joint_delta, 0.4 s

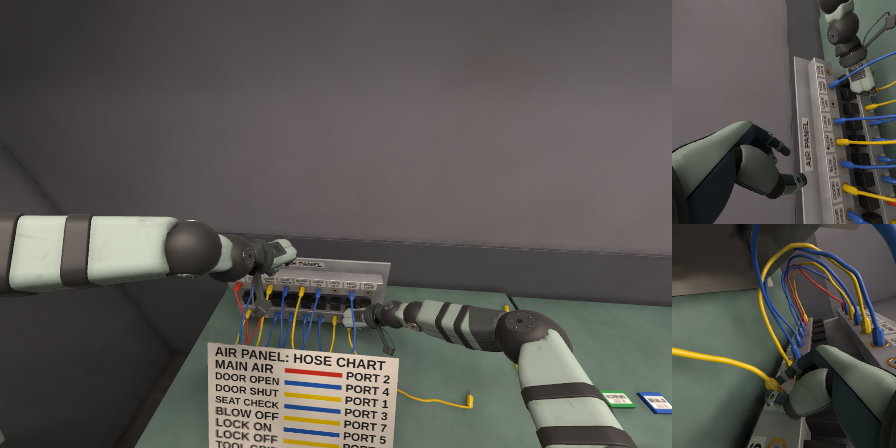R joints 86 18 50 75 0 -11 -118, 554 10 887, 33 14 -93, -2 99 14, 3, tips 14 27 103, 13 49 105, 6 38 53, -8 36 47. L joints 155 36 41 128 43 10 -55, 498 180 1202, 35 32 -88, -77 63 -8, 17, tips 12 -19 105, 13 -60 105, 5 -36 62, -8 -34 55. Torso joints 839. Base. Camera 143 10 1590, 81 9 -58, 11 -99 0

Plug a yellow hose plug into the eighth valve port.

R507508491525482531473497t500510497i502490497m500500500r500500500 L499500500499500500500501t500500500m500500501r500500499 B500500500
